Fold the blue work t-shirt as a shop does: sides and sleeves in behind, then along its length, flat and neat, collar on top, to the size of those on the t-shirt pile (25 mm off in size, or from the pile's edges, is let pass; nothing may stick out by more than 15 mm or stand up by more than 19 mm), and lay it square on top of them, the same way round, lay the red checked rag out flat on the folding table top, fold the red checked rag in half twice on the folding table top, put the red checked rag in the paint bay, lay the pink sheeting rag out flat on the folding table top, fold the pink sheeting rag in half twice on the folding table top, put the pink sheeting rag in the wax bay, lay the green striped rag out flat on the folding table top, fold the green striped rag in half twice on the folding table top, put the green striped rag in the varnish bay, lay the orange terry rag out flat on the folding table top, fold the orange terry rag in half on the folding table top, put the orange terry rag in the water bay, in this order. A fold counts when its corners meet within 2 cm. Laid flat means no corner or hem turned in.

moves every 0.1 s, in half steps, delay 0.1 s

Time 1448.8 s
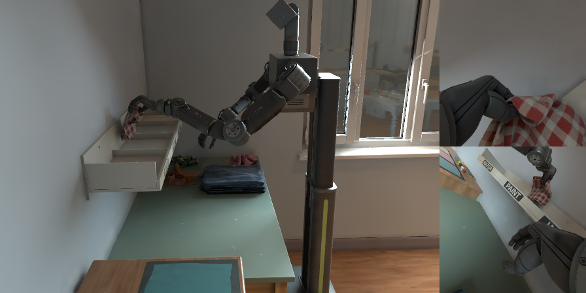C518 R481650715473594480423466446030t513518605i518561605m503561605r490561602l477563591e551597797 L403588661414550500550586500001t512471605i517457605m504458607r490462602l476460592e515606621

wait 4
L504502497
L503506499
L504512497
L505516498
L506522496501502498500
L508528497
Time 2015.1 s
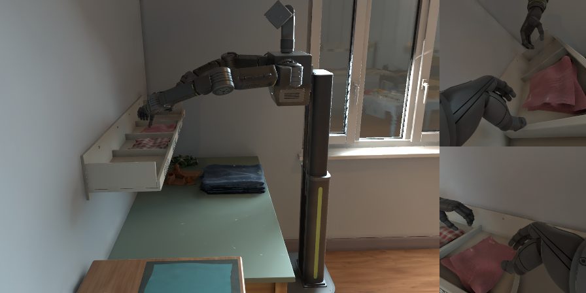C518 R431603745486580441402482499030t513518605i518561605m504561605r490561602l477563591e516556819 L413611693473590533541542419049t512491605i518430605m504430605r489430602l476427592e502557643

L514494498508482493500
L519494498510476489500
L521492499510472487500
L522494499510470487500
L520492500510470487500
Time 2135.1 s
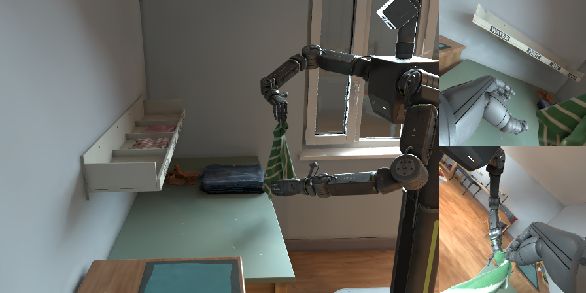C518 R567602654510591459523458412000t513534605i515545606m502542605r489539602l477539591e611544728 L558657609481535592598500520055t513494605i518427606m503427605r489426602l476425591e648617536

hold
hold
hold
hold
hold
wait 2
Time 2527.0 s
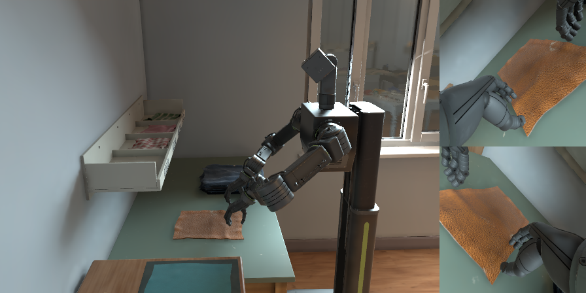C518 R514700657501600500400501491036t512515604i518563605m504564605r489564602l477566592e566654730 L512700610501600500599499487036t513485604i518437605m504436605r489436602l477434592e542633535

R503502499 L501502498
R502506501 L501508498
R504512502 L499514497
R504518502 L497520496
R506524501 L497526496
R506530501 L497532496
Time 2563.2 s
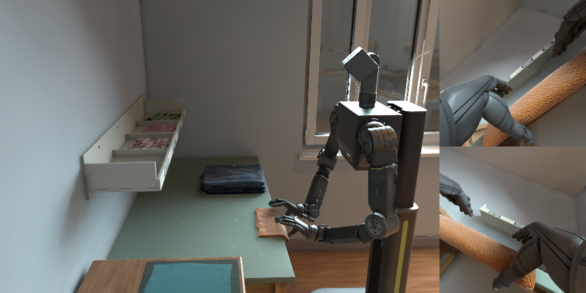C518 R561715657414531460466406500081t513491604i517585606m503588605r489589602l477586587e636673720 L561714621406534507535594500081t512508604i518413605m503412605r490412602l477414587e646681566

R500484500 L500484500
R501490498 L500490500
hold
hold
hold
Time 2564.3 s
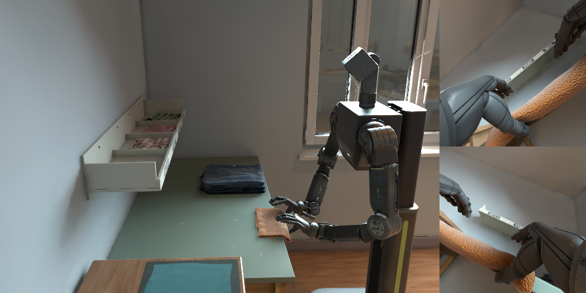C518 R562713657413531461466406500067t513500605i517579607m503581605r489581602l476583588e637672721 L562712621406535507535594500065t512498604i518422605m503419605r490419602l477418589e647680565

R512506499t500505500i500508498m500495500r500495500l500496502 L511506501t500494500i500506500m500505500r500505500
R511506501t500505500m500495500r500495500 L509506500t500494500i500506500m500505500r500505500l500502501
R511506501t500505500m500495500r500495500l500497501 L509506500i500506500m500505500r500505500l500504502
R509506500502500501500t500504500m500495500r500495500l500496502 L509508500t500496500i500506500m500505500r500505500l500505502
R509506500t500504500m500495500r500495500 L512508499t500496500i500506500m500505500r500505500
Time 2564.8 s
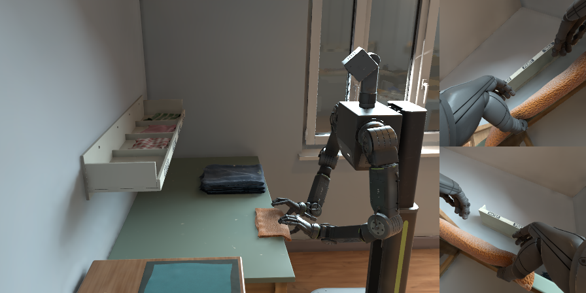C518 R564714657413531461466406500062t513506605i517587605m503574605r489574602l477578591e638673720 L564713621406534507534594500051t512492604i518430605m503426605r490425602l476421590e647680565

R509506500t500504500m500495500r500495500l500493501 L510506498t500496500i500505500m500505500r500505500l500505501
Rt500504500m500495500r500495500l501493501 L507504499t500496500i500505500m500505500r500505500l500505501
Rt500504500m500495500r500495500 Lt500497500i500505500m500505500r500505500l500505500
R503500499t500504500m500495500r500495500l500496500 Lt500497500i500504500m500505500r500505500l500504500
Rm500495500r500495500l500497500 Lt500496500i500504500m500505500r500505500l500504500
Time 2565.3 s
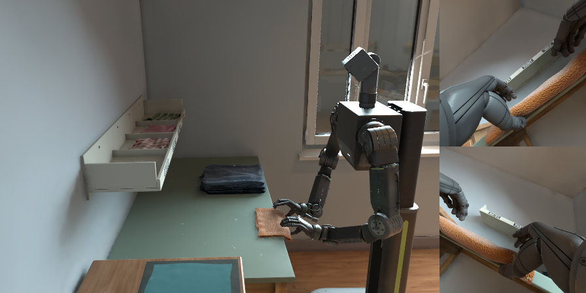C518 R565715657413531461466406500053t513512605i517587605m503567605r489567602l477570592e638673720 L565715621406534507535594500038t512487604i518439605m503434605r490433602l477429592e648680565

Rt500503500m500495500r500495500l500497500 Lt500496500i500504500m500505500r500505500l500504500
Rt500503500m500495500r500495500l500497500 Lt500496500i500504500m500505500r500505500l500504500
Rt500503500m500495500r500495500l500497500 Lt500496500i500504500m500505500r500505500l500504500
Rt500503500m500495500r500495500l500497500 Lt500496500i500504500m500505500r499505500l500504500
Rt499504500m500495500r500495500l500497500 Lt500496500i500504500m500505500r499505500l500504500
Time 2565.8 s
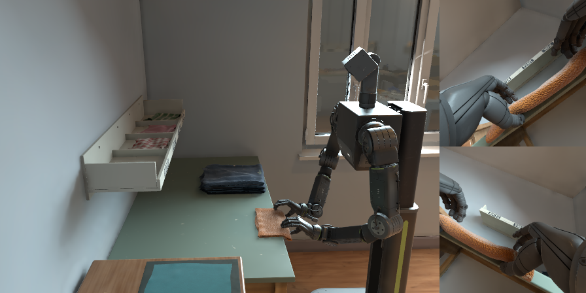C518 R565715657413531461466406500044t513516605i517587605m503558605r489559602l477564592e638673720 L565715621406535507535594500025t513481605i518445605m503442605r490441602l477436592e648680565

Rm500495500r500495500l500497500 Lt500496500i500504500m500505500r500505500l500504500
Rt500504500m500495500r500495500l500496500 Lt500495500i500504500m500505500r500505500l500505500
Rt500504500m500494500r500495500l500496500 Lt500495500i500505500m500505500r500505500l500505500
Rt500504500m500494500r500495500l500496500 Lt500495500i500505500m500505500r500505500l500505500
Rt500504500m500494500r500494500l500495500 Lt500494500i500506500m500505500r500505500l500505500
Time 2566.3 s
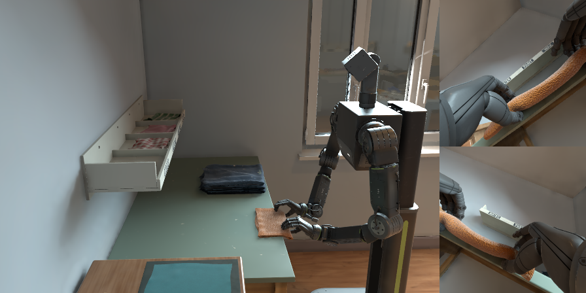C518 R565715657413531461466406500035t513521605i517587605m503551606r489552603l477559592e638673720 L565715621406534507535594500015t512477605i518449606m503449605r489449602l476443592e648680565

Rt500505500m500494500r500494500l500495500 Lt500493500i500507500m500505500r500505500l500506500
Rm500493499r500493499l500494500 Lt500492499i500508499m500506499r500506500l500506500
Rt500505500m500492499r500492499l500494500 Lt501492499i500504498m500507499r500506500l501506500
Rt500505500m501492499r501492499l500494500 Lt501496499m500506500r500506500l501506500
Rt500506499m501497498r501497499l500494500 Lm500506499r500506499l500506500
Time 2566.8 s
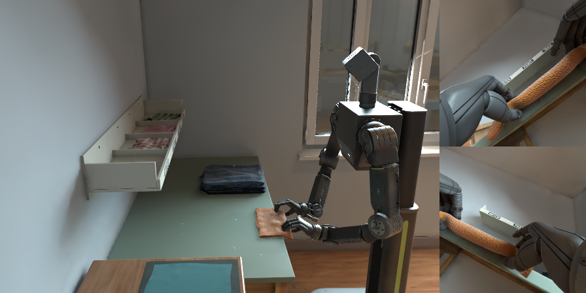C518 R565715657413531461467406500028t513526605i517587605m503546608r488547604l477550592e638673720 L565714621406534507534594500009t512474606i518452606m503454607r489456603l477452592e648680565

Rt500506499r501498498l500494500 Lt501494498i499503499m500502498l500507500
Rt500506499l500494499 Lt502485496i499507498m500504497
Rl501493499 Lt503477492i499511496m501506496
Rt499505500 Lt504473490i499513495m501508497
Rt499505500 Li499513495r501504498
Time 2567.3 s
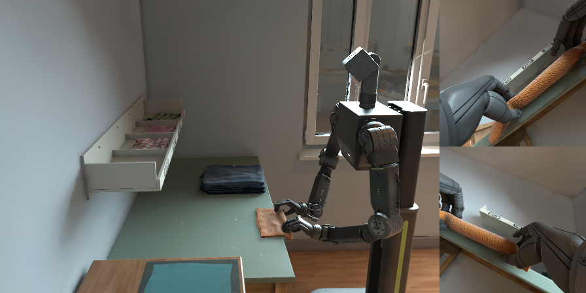C518 R565715657413531461467406500025t513531605i517587605m503548607r489548603l476542592e638673720 L565714621406534506534594500005t511472605i518453605m504454606r489458603l477459592e648680565

Rt499506499
Rt500508499 Lm500508496l500501500
Rt500508499m500496498
Ri500498501m500495498r500506499l499503501
R501498498499500497500t501514495i500493502m500491497r501511499l500517500 L499498497
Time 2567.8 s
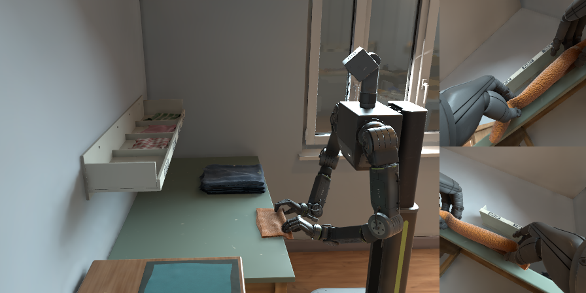C518 R565715657413531461467406499022t513534606i517587605m503550607r489550603l477542592e638673720 L565714621406534506534594500005t511471605i517454605m503454606r489459603l477460592e648680565

R500494500500500496500t502523490i500487502m501487495r501508499l500518499 L499492497499500497500
R498484499498500495500t502525489i500487502m501486495l501513499 L496486498500500496500
R497478501499500493500m501485494r500499499 L496478500501502494500
R494470499498500490500t501517491r500497499 L493470501500502491500r501503499
R492464498499500488500t500513493 L494464499500502491500
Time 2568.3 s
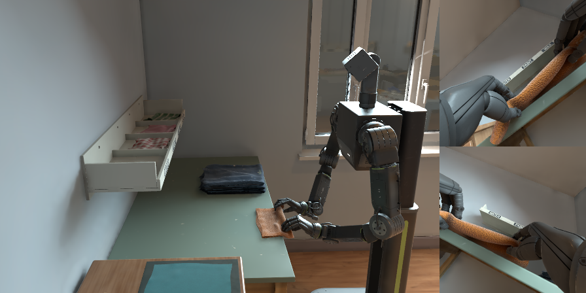C518 R565712657415534461463407500000t516548601i517572608m501549608r490556601l477559592e639671723 L564711621408537507537593499005t511471605i517454606m503455606r489461602l477460592e649680563

R489462499499500488500 L492460498501500489500
R489462499499500488500t498509495 L489460499501500489500
R487462500499500488500r500501501 L487460500500500487500e520494494
R484462501500500487500 L483462503500500487500e520496500
R482462500500500487500 L479462501500500487500e518496504
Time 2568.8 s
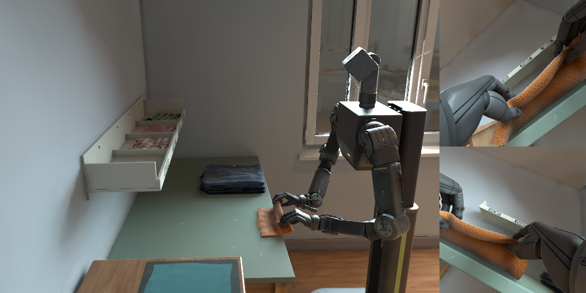C518 R562706657418541461455411500000t517549601i517572608m501547608r489555602l477559592e640668728 L562704621411545507545589499005t511471605i517454606m503455606r490462602l477460592e653679561

R480462500500500487500r500501500 L479464501500500487500e515498505
R479464501499500488500 L480464500500500487500e514498507
R478464501499500488500r500501500 L478464499499500488500e514500509
R478466501499500488500 L478464499501500489500e511502514
R478466501500500487500 L476466500501500489500
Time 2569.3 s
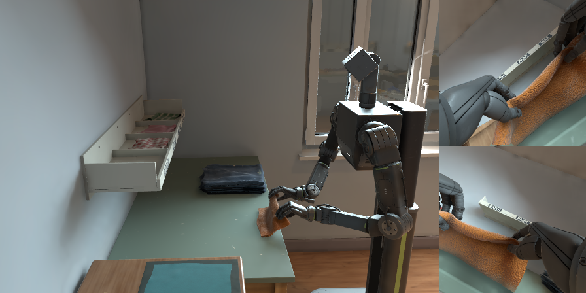C518 R557698657422550461446416500000t517549600i517572608m501547607r489556602l477559592e640665732 L557697622416554507554584499005t511472605i517454605m503455606r490462602l477460592e656678563

R476466500500500487500r500499500 L476468500501500487500
R476466500499500488500 L473468501500500487500
R474466499499500488500 L474466499499500488500
R476466500499500488500r500501500 L474464499499500488500e490504513
R476466500499500488500 L478464501501500489500e476504500
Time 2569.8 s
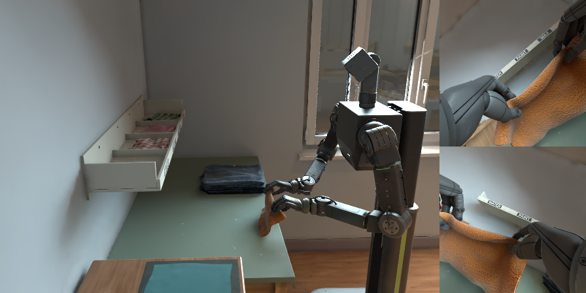C518 R553692657427556461439421501000t517550600i517572608m501546607r489556602l477559592e638664733 L552691622421561507561579499004t512472605i517454605m503455605r490462601l477460592e656679567

R478466499499500488500 L479466501501500489500e470504497
R478462499499500488500 L480466500499500488500
R481462498501500487500r500499500 L480464500500500487500
R481462498501500489500 L483462499500500487500
R482460500501500489500 L485462500501500489500
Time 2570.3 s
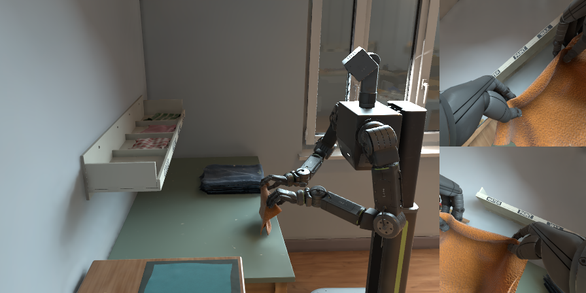C518 R548685657432562461432426501000t517550600i517572608m501546607r489556602l477559592e634662735 L548684622426567506567574499004t512472605i517454605m503455605r490462601l477460592e651680568

R484460501499500488500 L485462500500500491500
R484462501500500491500r500501500 L484462501500500491500
R487462500499500493500 L485462500500500491500
R487462500501500494500 L485462500e453502491
R487462500501500494500r501499500 L486462498501500494500e451500486
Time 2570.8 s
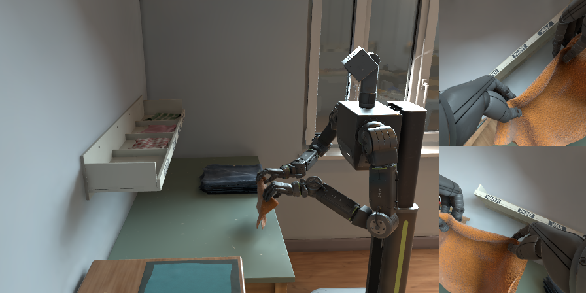C518 R544677657437567460427432501000t517550600i517572608m501545607r489557602l477559592e629659738 L544676622432573506573569498004t512472605i517454605m503455605r490462601l477460592e644681568

R487462500500500496500 L486462498500500496500e447498482
R487466500 L487466499500500496500
R489470499499500497500 L490470498
R493476501r500500499 L494476499
R496482500 L496480498
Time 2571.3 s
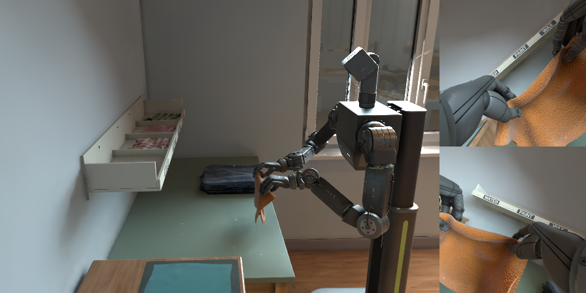C518 R541671657439568460425433501000t517550600i517572608m501545607r490556602l477559592e624656739 L541670622433574506574567498004t512472605i517454605m503455605r490462601l477460592e636681567

hold
Rr500499500
hold
L501498498
hold
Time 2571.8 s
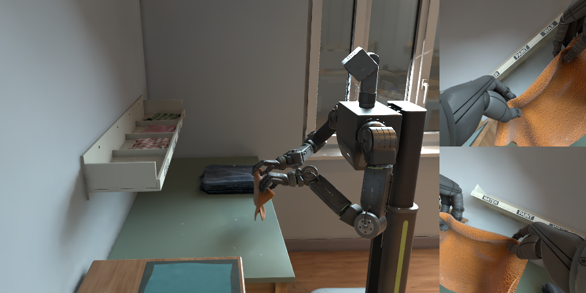C518 R541669657439568460425434501000t517550600i517572608m501545607r489556602l477559592e624656739 L541668622433574506574567498004t512472605i517454605m503455605r490462601l477460592e635681567

hold
hold
hold
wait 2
R503494499 L503496499
R503486499e495484502 L503488499e495488496
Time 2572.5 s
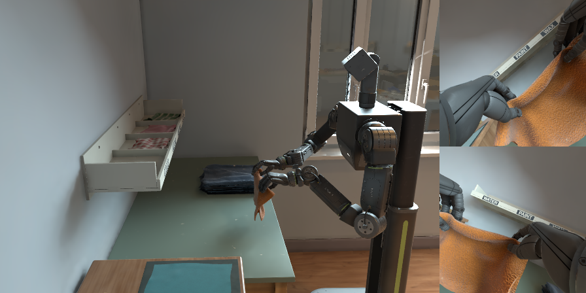C518 R541669657439568460425434501000t517550600i517572608m501545607r489556602l477559592e624656739 L541668622433574506574567498004t512472605i517454605m503455605r490462601l477460592e635681567

R501474498e495470502 L501474498e495474496
R501460498e497456501 L501460498e497458496
R503448499e497448501 L503448499e498450499
R503434499e496442503 L504436497e496446503
R502434501e496442503 L504434497e495446502
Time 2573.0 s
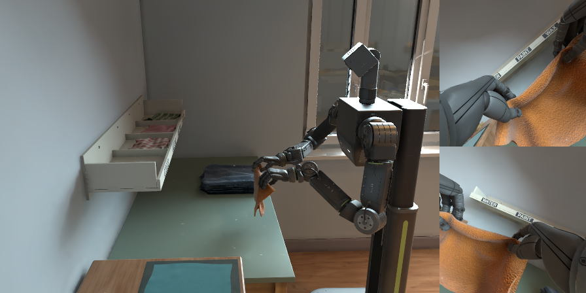C518 R541662657439568460425434501000t517550600i517572608m501545607r489556602l477559592e623647740 L540661622433574506574567498004t512472605i517454605m503455605r490462601l477460592e634673567

R500436500e497444501 L501438498e496446503
R500442500e500446500 L501442498e497446501
R503444499e500446500 L501444498e497446501
R503446499e500448500 L503446499e500446500
R503446499e500446500 L504444497e500446500
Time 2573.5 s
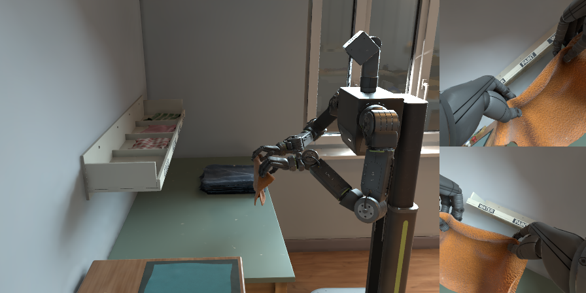C518 R541649657439568460425434501000t517550600i517572608m501545607r489556602l477559592e623636740 L540648622434574506575567499004t512472605i517454605m503455605r490462601l477460592e633662567

R503444499e500446500 L504444497e500446500
R503446499e500446500 L504446497e500446500
R503446499e500448500 L503446499e498446499
R503446499e500448500 L503446499e498446499
R503446499e500448500 L501446498e498446499
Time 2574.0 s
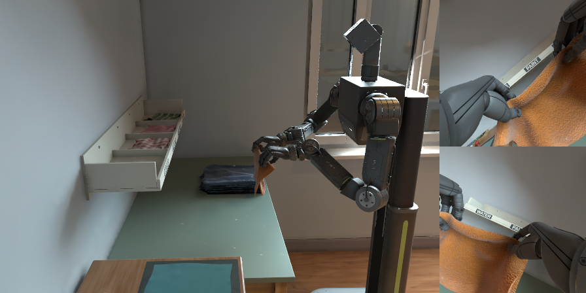C518 R541639657439568460425434501000t517550600i517572608m501545607r489556602l477559592e623625740 L541638622433574506574567499004t512472605i517454605m503455605r490462601l477460592e633651567

R503446499e500446500 L501446498e500446500
R501444498e498446499 L501444498e500446500
R501444498e500446500 L504446497e500446500
R503446499e500448500 L504446497e500446500
R503452499e503450499 L504452497e501446498
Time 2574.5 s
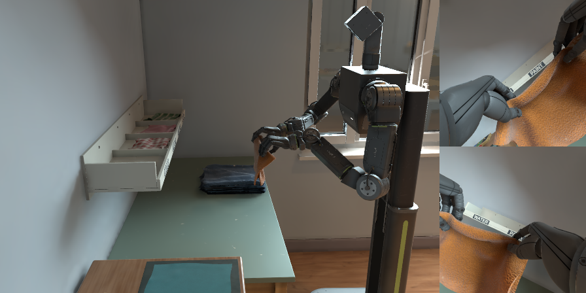C518 R541628657439568460425434501000t517550600i517572608m501545607r489556602l477559592e623614740 L540627622433574506574567498004t512472605i517454605m503455605r490462601l477460592e634640567

R503462499e504454497 L503462499e504448497
R503476499e504468497 L503476499e504464497
Le503482499
R503494499
hold
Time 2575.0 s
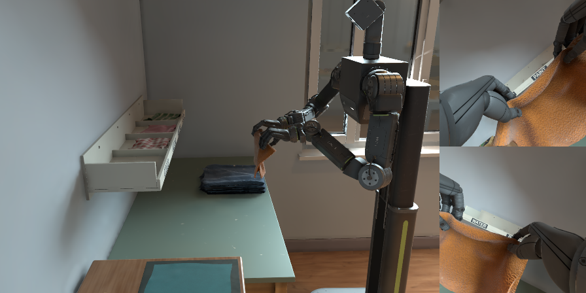C518 R541622657439568460425434501000t517550600i517572608m501545607r489556602l477559592e623608739 L541621622433574506574567498004t512472605i517454605m503455605r490462601l477460592e634633567

hold
hold
hold
hold
hold
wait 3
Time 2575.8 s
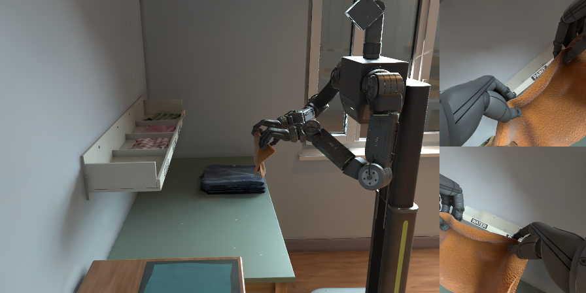C518 R541622657439568460425434501000t517550600i517572608m501545607r489556602l477559592e623608739 L541621622433574506574567498004t512472605i517454605m503455605r490462601l477460592e634633567

R500494496 L501496494
R499490493 L500490491
R495482487501500503500 L495482487
R491476482 L491476481501500503500
R487466476500500504500 L487468476500500504500
R485460471500500504500 L484464473
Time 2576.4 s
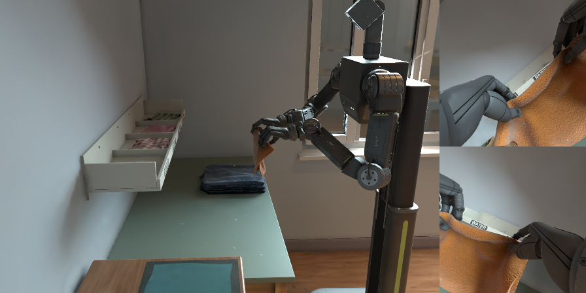C518 R539618654438567460426432501000t517550600i517572608m501545607r489556602l477559592e620608738 L539617619433574506574568498004t512472605i517454605m503455605r490462601l477460592e632633565

R486456469499500506500 L482460472500500504500
R483458470 L483458470500500504500
R483460470499500506500 L483458470502500505500
R482460472 L483458470500500504500
R482460472500500504500 L482458472500500504500
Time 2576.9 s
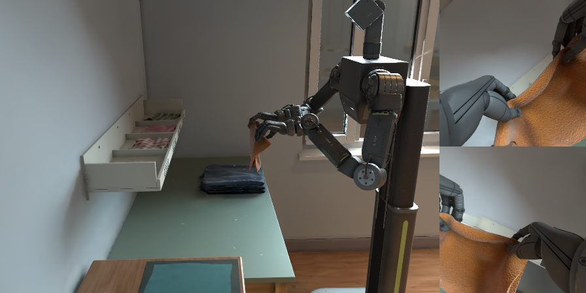C518 R535610649436565460429430501000t517550600i517572608m501545607r489556602l477559592e614610733 L535609614431572507572570499004t512472605i517454605m503455605r490462601l477460592e627631562

R480458471500500504500 L481458474500500504500
R480458473500500504500e458496476 L481460474500500504500
R480458473500500504500e458494476 L481458474500500504500
R480458473e458492476 L480458473
R480456473500500504500e458492472 L478458472501500503500
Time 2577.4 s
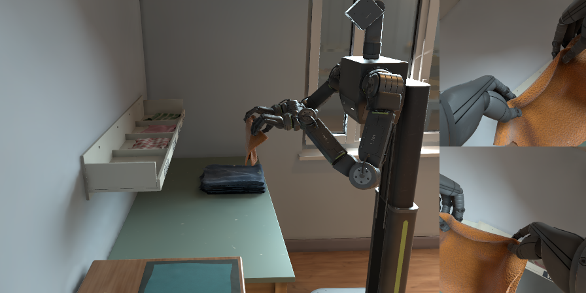C518 R530602643434564460430428500000t518550600i517572608m501545607r489556602l477559592e605609727 L530601609429570507570571498004t512472605i517454605m503455605r490462601l477460592e621629558

R477456474 L478460472501500503500
R477456474 L476460471500500504500
R477458474499502502500 L477458474
R477458474 L477458474e464478479
R477458474500500504500 L477458474501500503500e464478479
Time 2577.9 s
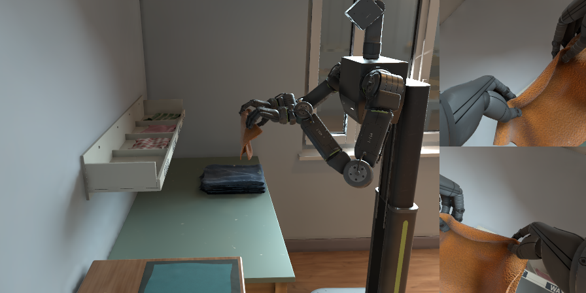C518 R524593637433563461432427501000t518550600i517572608m501545607r489556602l477559592e597608721 L524592603427568507569573499004t512471605i517454605m503455606r490462601l477460592e614626555

R478458476 L477460474
R479462479 L480464477501500503500
R481466480499500502500 L480466482
R484474486 L486474487
R492482489 L491480491
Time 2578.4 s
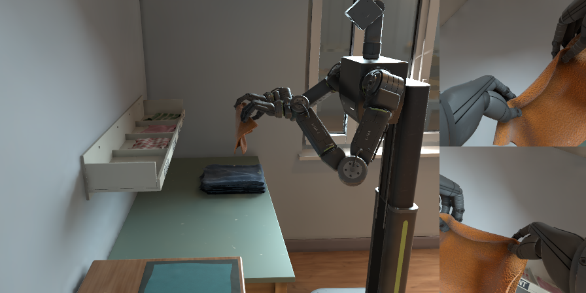C518 R520586633432562461433426501000t518551600i517572608m501545607r489556602l477559592e591605716 L520585598427568507568574499004t512471605i517454605m503455606r490462601l477460592e608622552

R496488494 L496488494
hold
hold
hold
hold
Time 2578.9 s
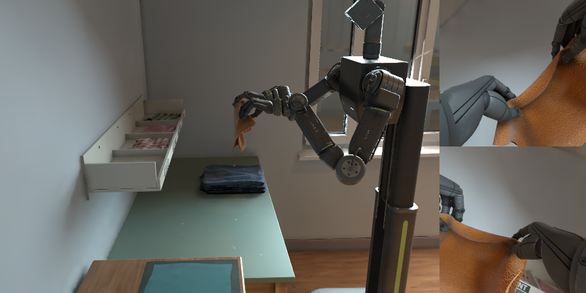C518 R519585632432561461433426501000t518551600i517572608m501545607r489556602l477559592e590605715 L519584598427567507568574499004t512471605i517454605m503455606r490462601l477460592e607621551

hold
R504498502
R505498503
hold
hold
hold
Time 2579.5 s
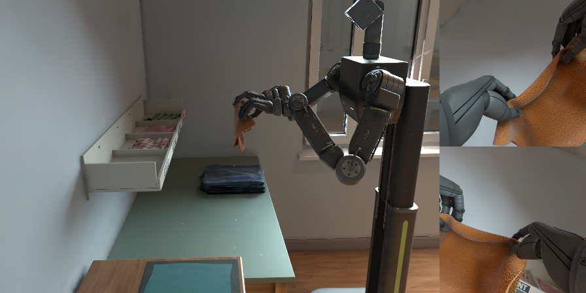C518 R519585632432561461433426501000t518551600i517572608m501545607r489556602l477559592e590605715 L519584598427567507568574499004t512471605i517454605m503455606r490462601l477460592e607621551

hold
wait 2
B505501500
B513502500
B523503500
Li499512495 B532505499
